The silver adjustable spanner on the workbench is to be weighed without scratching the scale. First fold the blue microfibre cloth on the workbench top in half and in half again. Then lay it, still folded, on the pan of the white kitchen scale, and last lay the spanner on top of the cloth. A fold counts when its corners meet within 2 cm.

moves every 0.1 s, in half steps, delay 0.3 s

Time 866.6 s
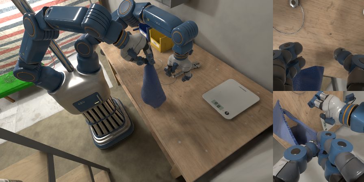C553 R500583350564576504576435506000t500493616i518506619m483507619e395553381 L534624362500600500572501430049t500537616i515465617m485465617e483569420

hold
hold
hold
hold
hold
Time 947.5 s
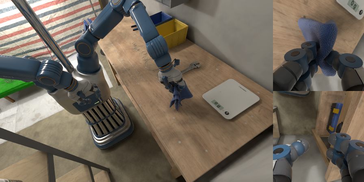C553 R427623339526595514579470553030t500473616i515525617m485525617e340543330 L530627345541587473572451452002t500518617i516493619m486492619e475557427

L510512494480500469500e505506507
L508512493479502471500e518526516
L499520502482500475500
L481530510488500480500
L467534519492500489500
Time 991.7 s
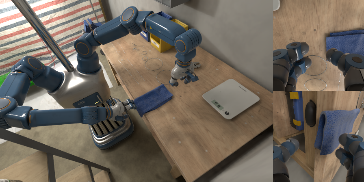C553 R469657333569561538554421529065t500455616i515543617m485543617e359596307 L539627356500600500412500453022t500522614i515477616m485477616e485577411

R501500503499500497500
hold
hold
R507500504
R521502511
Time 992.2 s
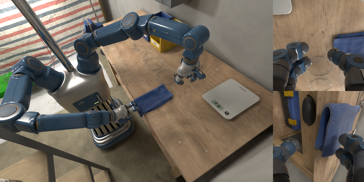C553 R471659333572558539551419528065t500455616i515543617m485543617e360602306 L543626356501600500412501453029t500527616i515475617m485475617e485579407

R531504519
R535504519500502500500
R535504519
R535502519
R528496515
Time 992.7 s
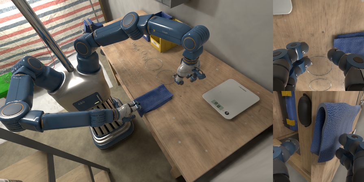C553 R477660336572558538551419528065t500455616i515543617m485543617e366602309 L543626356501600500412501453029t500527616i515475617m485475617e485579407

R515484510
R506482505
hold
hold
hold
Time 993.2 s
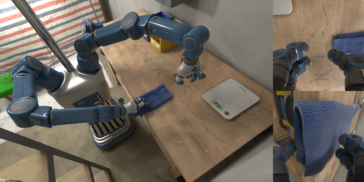C553 R483658339572558538551419527065t500455616i515543617m485543617e371601312 L543626356501600500412501453029t500527616i515475617m485475617e485579407

R496498498502500501500t500504500i500496500m500496500
R494494495t500509500i500490500m500490500
R490494493t500512500i500488500m500488500
R488492493t500512500i500488500m500488500
R488492496t500503499i500498500m500498500
R491490495t500506498i500495499m500495499
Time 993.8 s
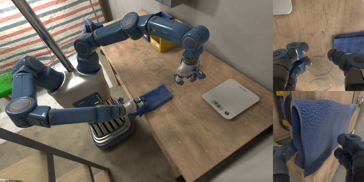C553 R482658338572558538552419527052t500462616i515536618m485536617e370601311 L543626356501600500412501453029t500527616i515475617m485475617e485579407

R491492495t500504500i500496500m500496500
R492492498t500504499i500496499m500497499
R496492500t500500501i500498500m500499500
R500494500t500502500i500498500m500499500
R504496502t500505498i500495499m500496499
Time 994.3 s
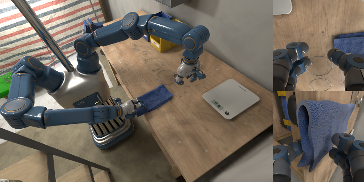C553 R480655337572558539552419527036t500470616i515529617m485529617e368599310 L543626356501600500412501453029t500527616i515475617m485475617e485579407

R507496504t500501500i500499500m501500500
R509496505t500504499i500497499m500497499
R508496506t500498501i500501501m500500501
R506496505
Rt500498501
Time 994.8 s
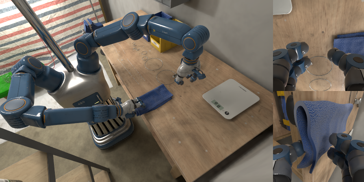C553 R481654337572558538552419527032t500472615i515526617m485527617e369599310 L543626356501600500412501453029t500527616i515475617m485475617e485579407

R502498501i500501500
hold
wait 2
R497494501496500503500t500505500i500495500m500495500
R496490500495500504500
R496490500t500505500i500495500m500495500
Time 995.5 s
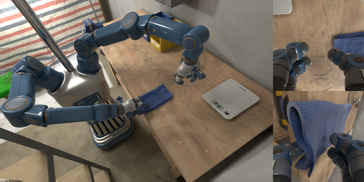C553 R482654338572558539552419527034t500471616i515527617m485527617e370599311 L543626356501600500412501453029t500527616i515475617m485475617e485579407

R496492500t500505500i500495500m500494500
R494494499t500505500i500495500m500494500
R496496500t500505500i500495500m500494500
R496498498t500505500i500494500m500494500
R496500498t500505500i500494500m500494500
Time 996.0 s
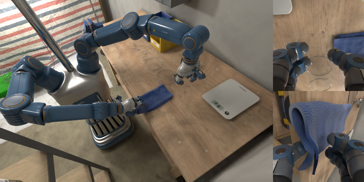C553 R481652338571560537553420528022t500477616i515522618m485522618e369595311 L543626356501600500412501453029t500527616i515475617m485475617e485579407

R496502498t500505500i500494500m500493502
R496504498t500506500i500493502m500492502
Rt500506500i500493502m500491500
R496502500t500506499i500492500
Rt500506499m500493497
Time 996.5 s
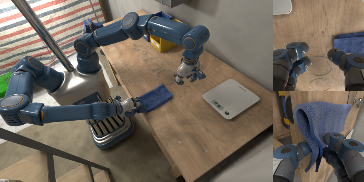C553 R480652337570560537553420528009t500483616i515515618m485515620e368595311 L543626356501600500412501453029t500527616i515475617m485475617e485579407

R498500499t500506500i500494498
Rt500501499i500495498
R500502500m500499500
hold
hold
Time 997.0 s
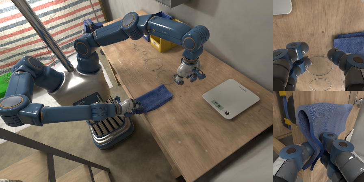C553 R480653337570560537553420528000t500489617i515511621m485510620e368595311 L543626356501600500412501453029t500527616i515475617m485475617e485579407

hold
Rt500505497i500498499m500497498
Rt500510494i500494497m500493496
R497498501t500514491i500490494m500489494
Ri500489494
R499498502
hold
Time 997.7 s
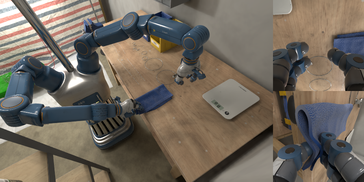C553 R480653337570560537553420528000t500488616i516508620m484509620e368595311 L543626356501600500412501453029t500527616i515475617m485475617e485579407

hold
hold
R506478505498500504500
R513454509497500505500
R521436511496500507500 L498498499
R523426512495500509500 L496498495
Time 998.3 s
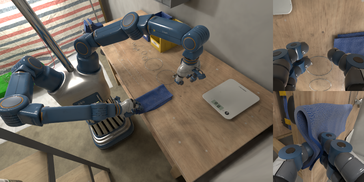C553 R480651337570561537554421529000t500488616i516508620m484508619e369593311 L543626356501600500412501453029t500527616i515475617m485475617e485579407

R523420512493500512500 L492496485
R521420511493500514500e526448536 L487494473
R518420509492500516500e529454540 L482492461499500502500
R516420508491500518500e530456545 L480490453
R511418508491500518500 L474490450
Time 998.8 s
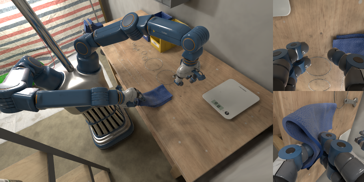C553 R486631340564569534561428533000t500488616i516508620m484508619e375579319 L541625353501600500412501453029t500527616i515475617m485475617e484579405

R506418505491500518500 L470490455
R494420499490500515500 L461492463
R485424494491500513500 L458496469
R483438493493500512500 L464498479
R488456493495500509500 L472500485
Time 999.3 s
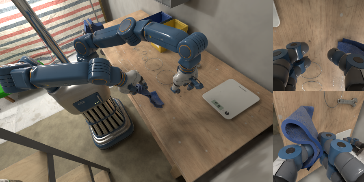C553 R488609341552581527572442538000t500488616i516508619m484508619e383568331 L533623340500600500412500453029t500527616i515475617m485475617e482579397

R493478496
R498492499499500502500 L496498500
hold
hold
hold
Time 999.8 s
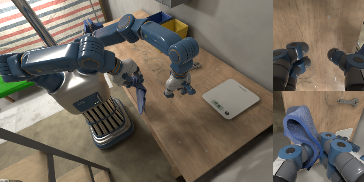C553 R485599340546585524575448540000t500488616i516508619m484508619e384564336 L527623337500600500412500453029t500527616i515475617m485475617e481577398

hold
R499500502
hold
hold
hold
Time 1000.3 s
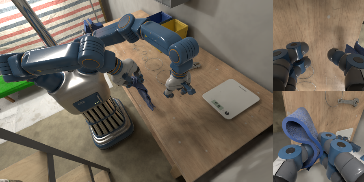C553 R485599340546585524575448540000t500488616i516507619m484508619e384564336 L527623337500600500412500453029t500527616i515475617m485475617e481577399

hold
hold
hold
hold
hold
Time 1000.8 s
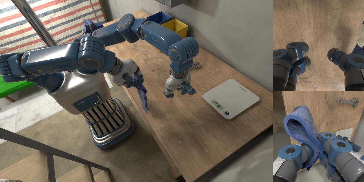C553 R485599340546585524575448540000t500488616i516507619m484508619e384564336 L527623337500600500412500453029t500527616i515475617m485475617e481577399

hold
hold
hold
hold
hold
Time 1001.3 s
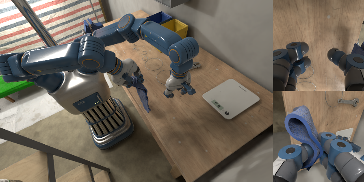C553 R485599340546585524575448540000t500488616i516508619m484508619e384564336 L527623337500600500412500453029t500527616i515475617m485475617e481577399

hold
hold
hold
hold
hold
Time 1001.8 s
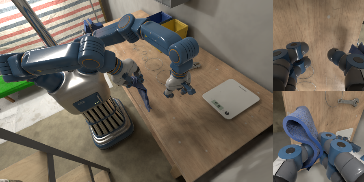C553 R485599340546585524575448540000t500488616i516507619m484508619e384564336 L527623337500600500412500453029t500527616i515475617m485475617e481577399

hold
hold
hold
hold
hold
